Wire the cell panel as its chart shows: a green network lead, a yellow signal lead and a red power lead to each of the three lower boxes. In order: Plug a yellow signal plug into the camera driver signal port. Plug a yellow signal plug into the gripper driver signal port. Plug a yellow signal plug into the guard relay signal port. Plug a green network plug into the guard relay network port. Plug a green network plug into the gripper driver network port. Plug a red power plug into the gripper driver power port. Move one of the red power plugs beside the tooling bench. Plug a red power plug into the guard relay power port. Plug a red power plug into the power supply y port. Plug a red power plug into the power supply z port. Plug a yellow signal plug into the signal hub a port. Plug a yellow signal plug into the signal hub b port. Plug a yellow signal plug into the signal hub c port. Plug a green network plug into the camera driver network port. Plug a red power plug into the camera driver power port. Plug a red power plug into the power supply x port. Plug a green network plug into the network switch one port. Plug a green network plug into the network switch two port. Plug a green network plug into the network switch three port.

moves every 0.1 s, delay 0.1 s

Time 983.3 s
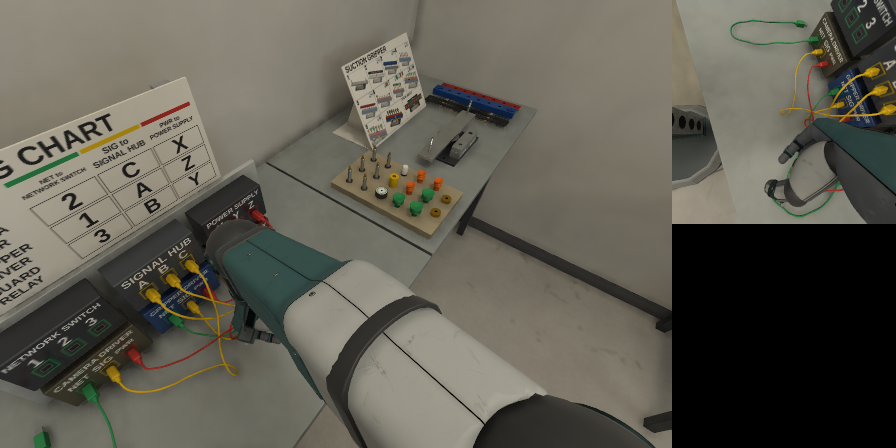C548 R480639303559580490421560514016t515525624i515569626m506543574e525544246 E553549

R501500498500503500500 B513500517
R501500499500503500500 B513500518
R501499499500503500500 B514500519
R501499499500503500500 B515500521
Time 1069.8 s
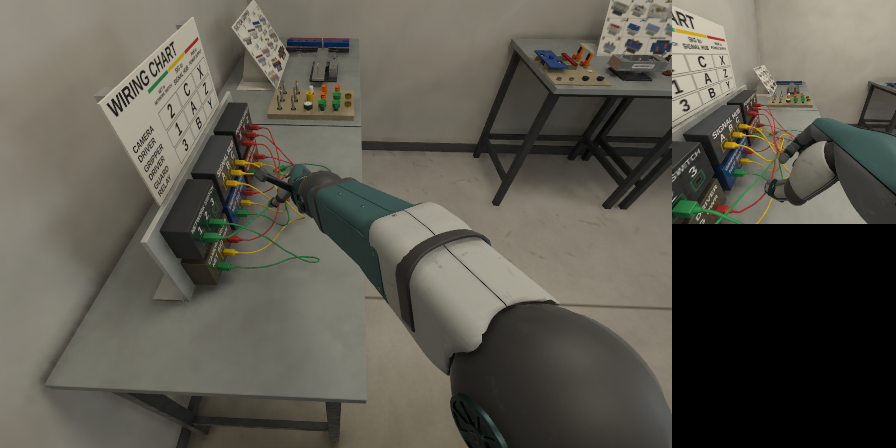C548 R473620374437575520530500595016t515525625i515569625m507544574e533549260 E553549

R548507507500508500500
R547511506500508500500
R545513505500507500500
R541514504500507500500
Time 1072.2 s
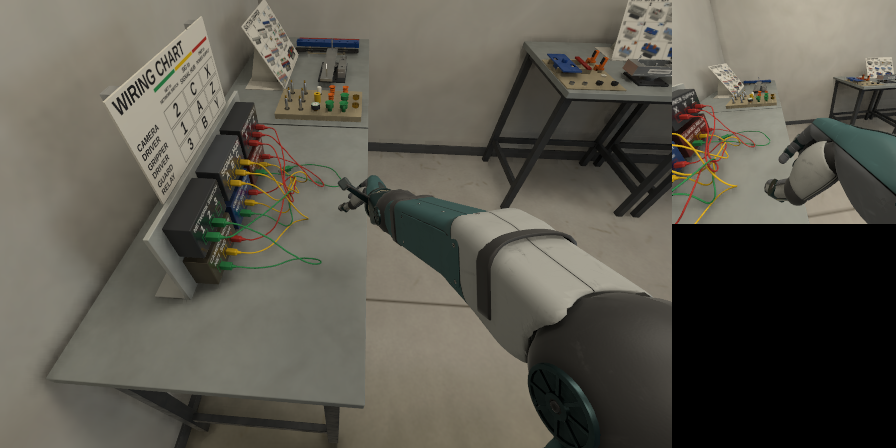C548 R510629379442574533550500587016t515525625i515569625m507544574e544548261 E553549

B538500510
B543499513
B548499517
B553499523
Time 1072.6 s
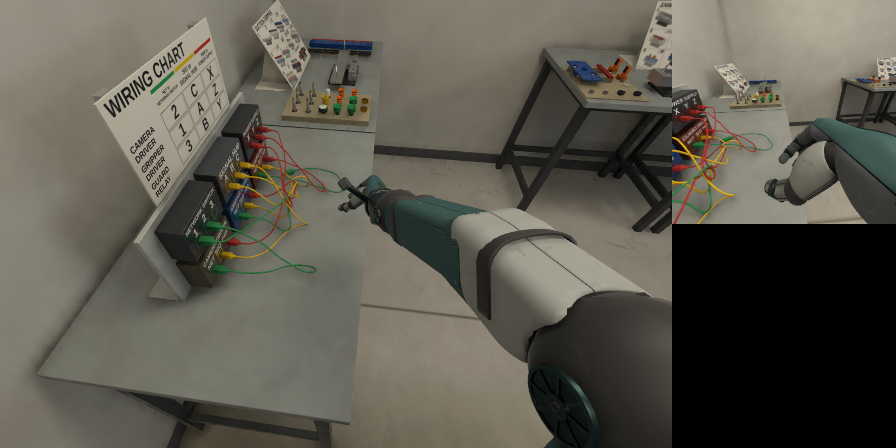C548 R510629379442574533550500587016t515525625i515569625m507544574e544548261 E553549

R500500500 B557500527
B560500530
R499500500 B564500533
B567500535
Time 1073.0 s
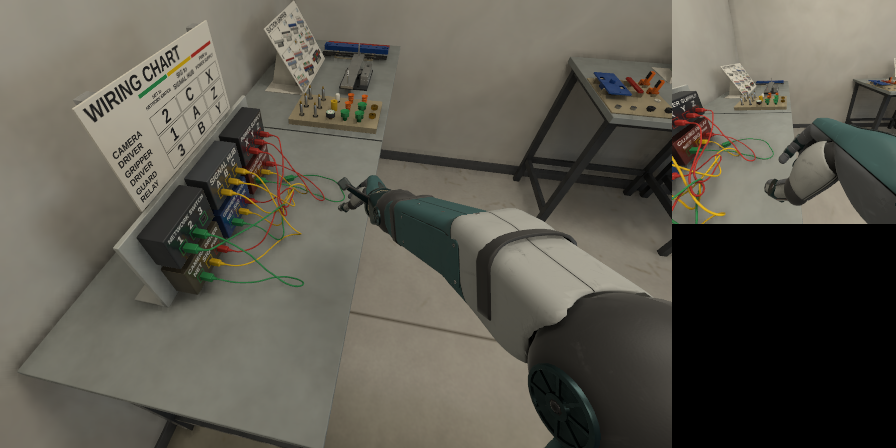C548 R510629379442574533550500587016t515525625i515569625m507544574e544547261 E553549

B570501539
B572501542
B573502543
B575502543
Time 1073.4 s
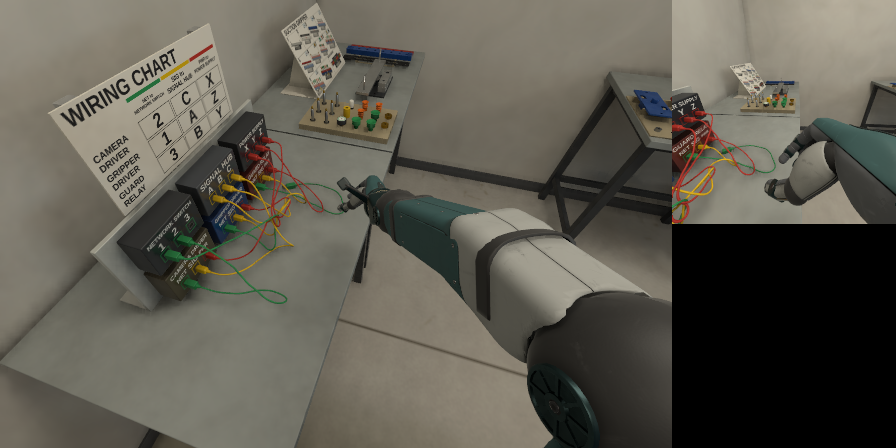C548 R510629379442574533550500587016t515525625i515569625m507544574e544548261 E553549

B576502543
B578502543
B577503544
B577503545
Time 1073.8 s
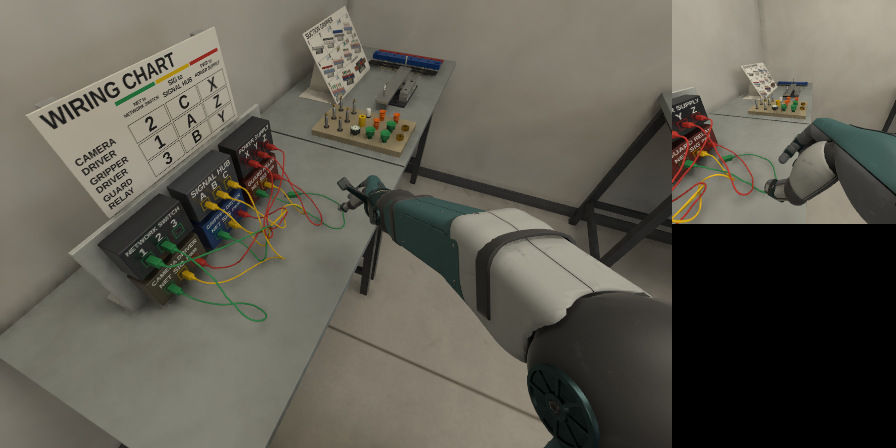C548 R509629379442574533550500587016t515525625i515569625m507544574e544548261 E553549

B576503542
B576502541
B574502540
B572503541
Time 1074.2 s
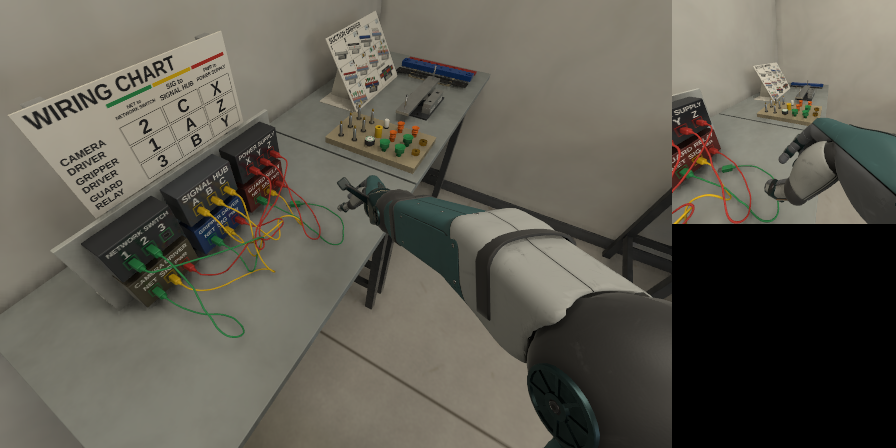C548 R510629379442574533550500587016t515525625i515569625m507544574e544548261 E553549

B569503540
B566502536
B563502532
B560502533
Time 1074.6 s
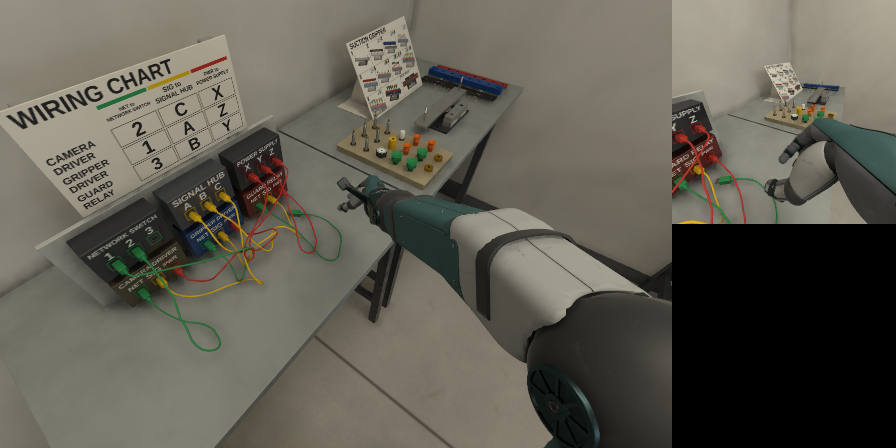C548 R509629379442574533550500587016t515525625i515569625m507544574e544548261 E553549

B556502531
B552502528
B547501525
B542501522
